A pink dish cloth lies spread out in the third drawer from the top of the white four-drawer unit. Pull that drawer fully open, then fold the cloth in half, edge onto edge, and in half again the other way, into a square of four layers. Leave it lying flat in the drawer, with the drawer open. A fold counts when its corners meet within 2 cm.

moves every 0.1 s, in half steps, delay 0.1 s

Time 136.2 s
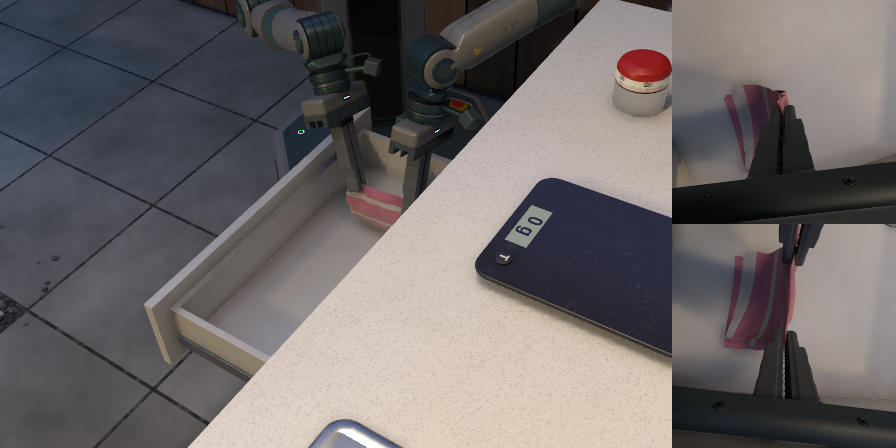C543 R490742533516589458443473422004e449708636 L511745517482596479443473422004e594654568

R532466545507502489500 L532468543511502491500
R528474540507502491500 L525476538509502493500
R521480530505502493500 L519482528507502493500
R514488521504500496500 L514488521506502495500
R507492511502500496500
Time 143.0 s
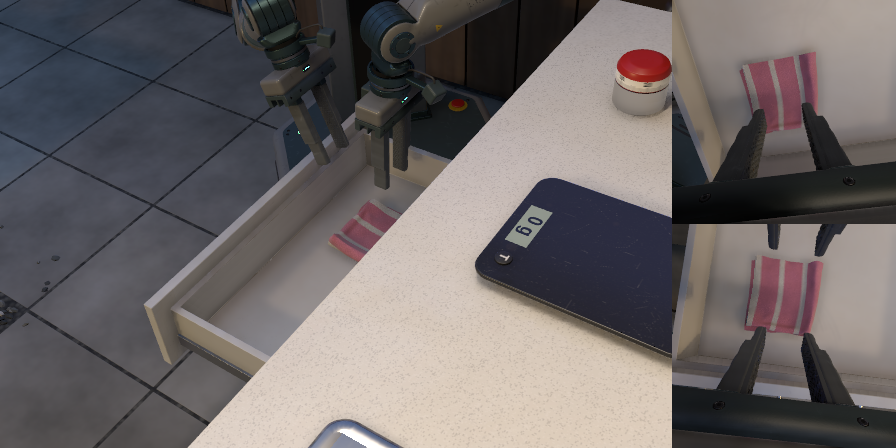C543 R480727537529593477439499420044e448707625 L504726520496600502439499420044e579641559

R502496502
hold
hold
hold
hold
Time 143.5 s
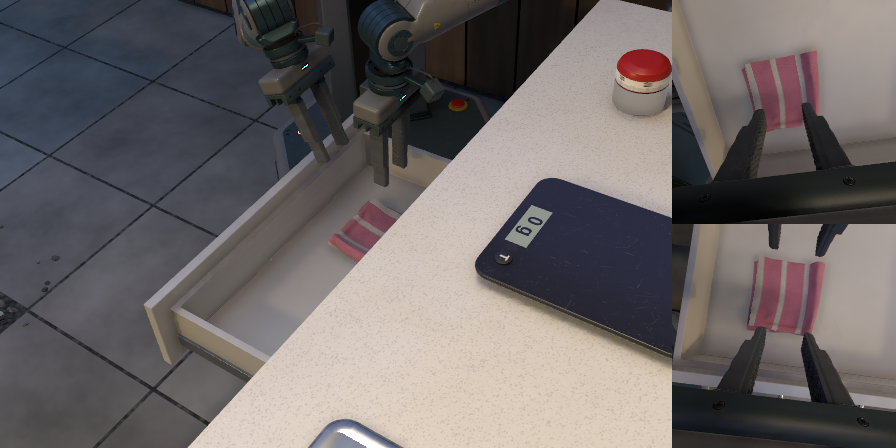C543 R481726538529593477439500420044e448707625 L504726520497600502439500420044e579641558

L500498502
hold
hold
hold
hold
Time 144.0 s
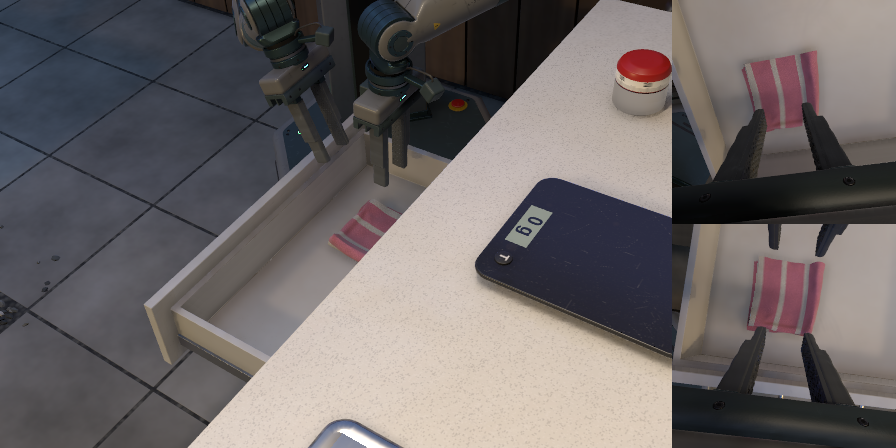C543 R481726538529593477439500420044e448707625 L504726520497600502439500420044e579641558

done
